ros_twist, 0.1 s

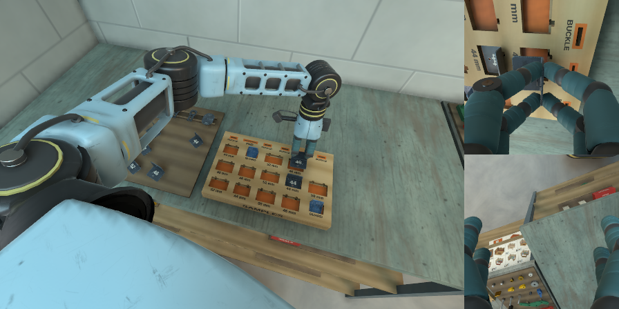R 333 -372 323, 0 0 -100, 0 100 0, 112, tips 19 -66 131, 19 66 131, -19 66 131, -19 -66 131. L 516 93 81, -11 -12 -99, 93 34 -15, 0, tips 19 7 130, 19 -5 131, -19 -6 130, -19 6 130. Base. Head 36 56. Camera 111 40 601, 45 33 -83, 59 -81 0

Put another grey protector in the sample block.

right_twist: {linear: {x: 0.000, y: 0.000, z: 0.000}, angular: {x: 0.00, y: 0.00, z: 0.00}}
right_gripper: {position: 0.112}
right_thumb: {thumb_x: 0.000, thumb_y: 0.000, thumb_z: 0.000}
right_index: {index_x: 0.000, index_y: 0.000, index_z: 0.000}
right_middle: {middle_x: 0.000, middle_y: 0.000, middle_z: 0.000}
right_ring: {ring_x: 0.000, ring_y: 0.000, ring_z: 0.000}
left_twist: {linear: {x: 0.002, y: -0.002, z: -0.006}, angular: {x: 0.00, y: 0.00, z: 0.00}}
left_gripper: {position: 0.000}
left_thumb: {thumb_x: 0.000, thumb_y: 0.000, thumb_z: 0.000}
left_index: {index_x: 0.000, index_y: 0.000, index_z: 0.000}
left_middle: {middle_x: 0.000, middle_y: 0.000, middle_z: 0.000}
left_ring: {ring_x: 0.000, ring_y: 0.000, ring_z: 0.000}
cmd_vel: {linear: {x: 0.000, y: 0.000}, angular: {z: 0.00}}
head: {pan: 0.00, tilt: 0.00}
